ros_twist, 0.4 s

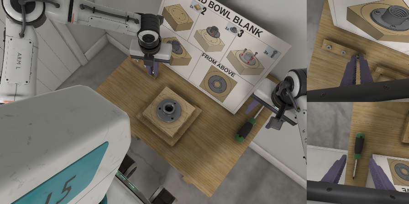R 546 -188 907, 0 0 -100, 0 100 0, 64. L 483 199 831, 0 0 -100, 50 -87 0, 10. Base. Camera 196 -101 1641, 23 25 -94, 65 -76 -5

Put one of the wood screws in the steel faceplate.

right_twist: {linear: {x: 0.000, y: 0.000, z: 0.000}, angular: {x: 0.00, y: 0.00, z: 0.00}}
right_gripper: {position: 0.064}
left_twist: {linear: {x: -0.012, y: 0.007, z: 0.104}, angular: {x: 0.00, y: 0.00, z: 0.00}}
left_gripper: {position: 0.000}
cmd_vel: {linear: {x: 0.000, y: 0.000}, angular: {z: 0.000}}
